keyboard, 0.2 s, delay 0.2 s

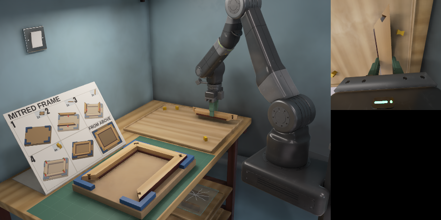R 217 599 1450, 0 100 0, 54 0 84, 33. Base. Camera 1470, -1 37 93, 100 3 0

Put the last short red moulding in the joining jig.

> r9 w1 x10
